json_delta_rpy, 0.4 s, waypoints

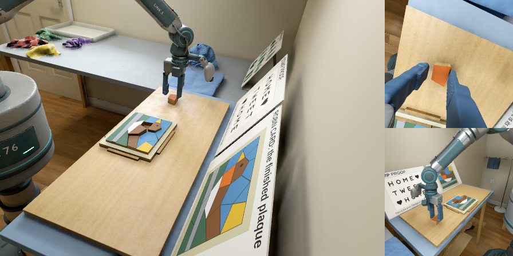R 353 575 57, 0 0 -100, 95 32 0, 44. Camera 887 -199 554, -41 71 -58, 83 55 9

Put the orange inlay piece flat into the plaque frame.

{"arm": {"position": {"x": -1.4, "y": 0.9, "z": -16.8}}}
